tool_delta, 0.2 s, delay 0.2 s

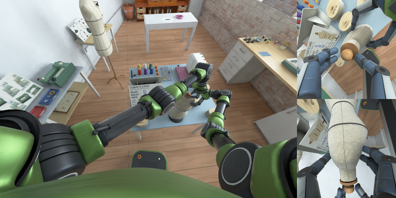R 361 742 453, -82 57 -10, 11 0 -99, 72, tips 0 -46 145, 12 45 147, -12 40 147. L 312 642 447, -20 95 22, 60 30 -75, 42, tips 0 30 146, 12 -28 147, -12 -29 147. Base. Camera 1096, 0 85 53, 100 0 0

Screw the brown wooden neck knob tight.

R500500501500500500485t500509499i500491500m500493499 L503499502498464380491t500496499i500504499m500503499 B500500500
